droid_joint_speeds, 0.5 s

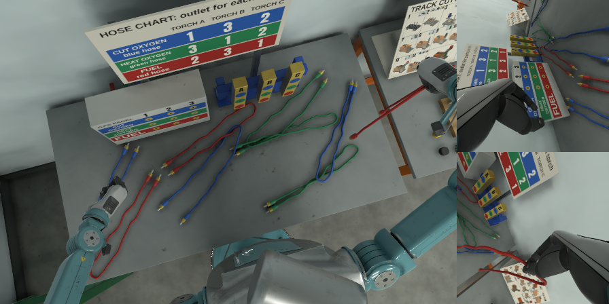R joints 133 62 -74 86 78 -111 -5, 437 -456 518, -1 -41 -91, 97 21 -10, 0, tips 16 40 125, 17 50 125, 6 45 63. L joints 10 129 -26 127 -17 3 76, 444 398 256, 57 31 -76, -47 88 0, 9, tips 15 -29 125, 15 -63 126, 6 -44 75. Torso joints 349. Base. Camera 264 85 1274, 18 -5 -98, -26 -96 0

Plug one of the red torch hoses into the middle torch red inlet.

[0.06, -0.03, -0.02, 0.02, -0.04, 0.04, 0.02, 1.00, 0.000, 0.000, 0.000, 0.000, 0.000, 0.000, 0.000, 0.000, 0.000, 0.01, 0.00, 0.00, 0.00, 0.00, 0.01, 0.00, 0.90, 0.000, 0.000, 0.000, 0.000, 0.000, 0.000, 0.000, 0.000, 0.000, -0.001, 0.000, 0.000, 0.000]
